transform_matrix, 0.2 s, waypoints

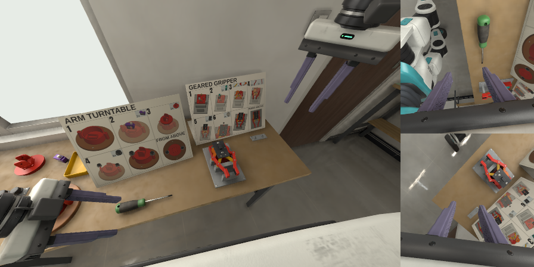R 399 -336 352, 0 1 -100, 76 65 1, 52. L 259 206 152, 4 -57 -82, 100 8 0, 70. Base. Head -10 49. Camera 147 -14 568, 65 -12 -75, -17 -98 0
right matrix: -0.653 0.758 0.005 0.399 0.758 0.653 0.007 -0.336 0.002 0.008 -1.000 0.352; gripper: 0.052
left matrix: -0.070 0.997 0.044 0.259 0.814 0.083 -0.574 0.206 -0.576 -0.005 -0.817 0.152; gripper: 0.070
base: 0.000 0.000 0.000
head: -0.175 0.848

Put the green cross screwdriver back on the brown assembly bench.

done
